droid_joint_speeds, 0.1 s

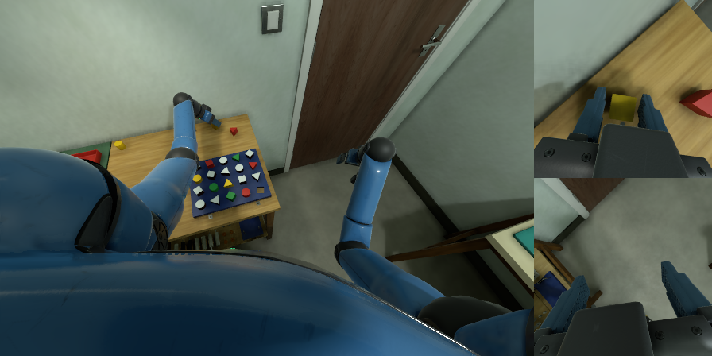R joints 0 17 113 0 -104 0, 586 -215 880, 43 0 -90, 0 -100 0, 94. L joints 29 48 46 24 -74 -52, 725 469 815, 48 -18 -86, -35 -94 0, 43. Torso joints 577. Base. Camera 95 17 1486, 48 13 -87, 25 -97 0

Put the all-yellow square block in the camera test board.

[0.00, 0.00, 0.00, 0.00, 0.00, 0.00, 0.00, 0.00, -0.03, 0.05, 0.01, -0.02, 0.00, 0.96, 0.000, 0.000, 0.000, 0.00]
